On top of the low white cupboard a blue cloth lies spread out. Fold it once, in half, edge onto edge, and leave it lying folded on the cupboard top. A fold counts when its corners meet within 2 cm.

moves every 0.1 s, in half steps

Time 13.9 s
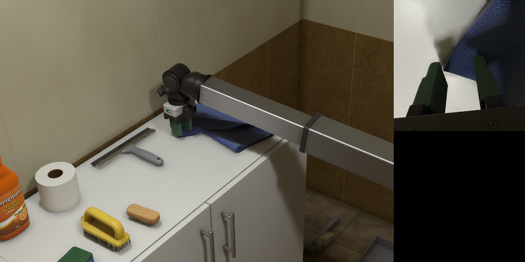C533 R475785689500600500570500571034e495740674

R502520494
R499512497500502500490
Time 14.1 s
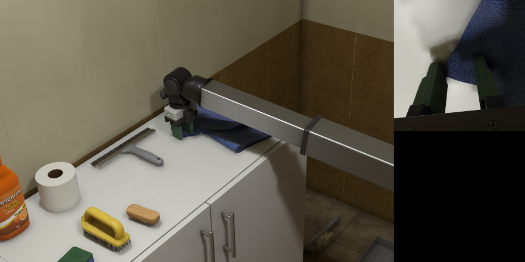C533 R475787688500600500573500568034e495742674

R501510498500500500490
R503506499498500499490
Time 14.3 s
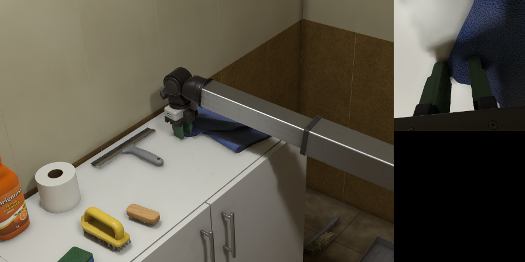C533 R475788688500600500573500568024e495742674

R503504499498500499491
R502504501500500500490
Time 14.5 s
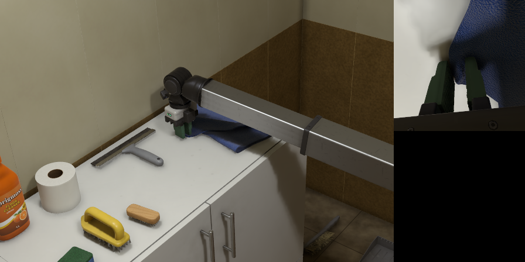C533 R475787689500600500574500568016e495742674

R502504501500500500494
R502504501500500500493
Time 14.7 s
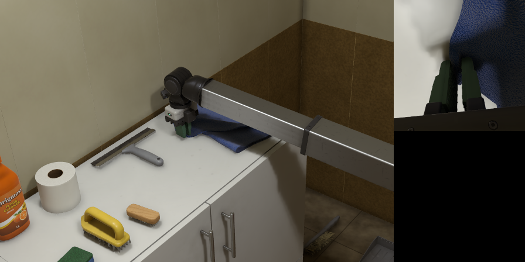C533 R476787689500600500574499568010e495742674

R502504501499500502495
R504504502
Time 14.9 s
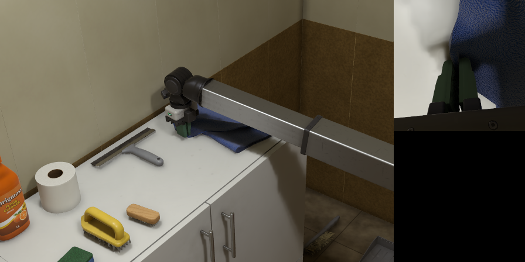C533 R476787689500600500574500567005e496742675

R504502502
R504502502
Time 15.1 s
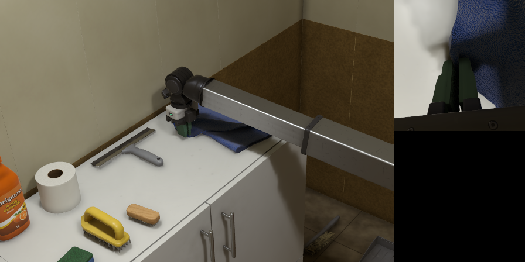C533 R476787689500600500574500567005e496742675

hold
R502504501499498497490
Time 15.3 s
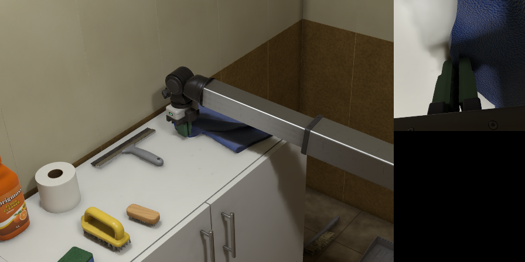C533 R476787689499600500574500567005e496742675

hold
R500502500500500500500
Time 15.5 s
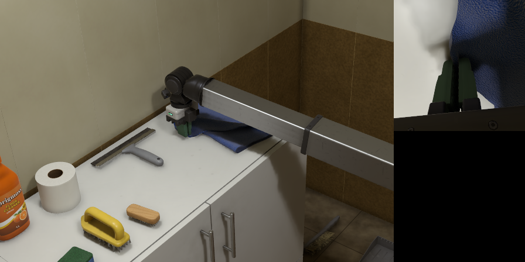C533 R476787689501600500573500568004e496742675

hold
R500494500
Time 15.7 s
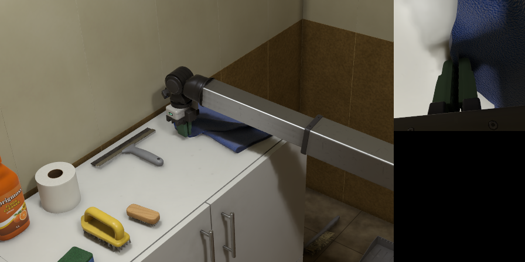C533 R476787689500600500574500568004e496742675

R503476503
R507456509
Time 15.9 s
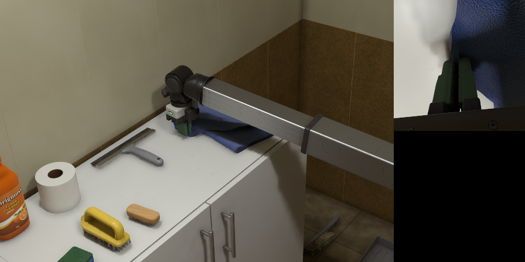C533 R476786690500600500574500568004e496740675

R511428520500498504500
R518408529501494509500
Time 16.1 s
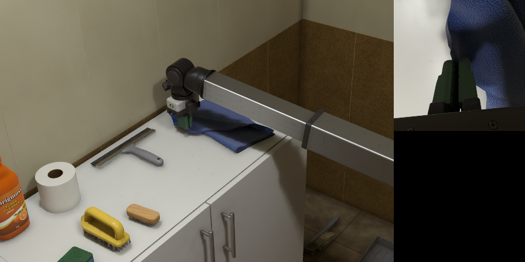C533 R478779692499600500573501568004e498734677

R528406537500494511500
R535414547500494511500
